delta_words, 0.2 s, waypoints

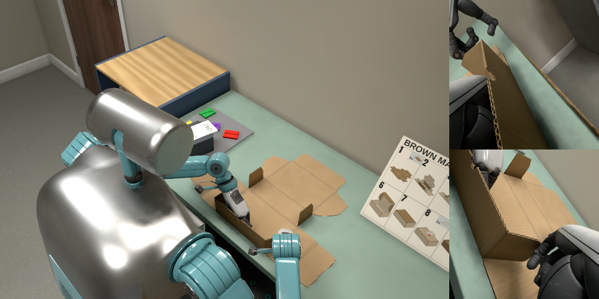R 165 1100 738, 0 100 0, 27 0 96, 27, tips 16 18 106, 16 76 108, 6 44 74. L 38 1147 894, 0 100 1, -70 -1 72, 27, tips 16 -17 106, 17 -74 107, 6 -44 74. Base. Camera 1146, 0 67 74, 100 0 0

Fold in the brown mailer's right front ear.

R left 11 away 20 cw 9 open 1t500499500i500500500m500500500 L left 2 down 13 away 2 tipaway 1 tipleft 1 open 6t500500501i498489506m500499499 B500500500
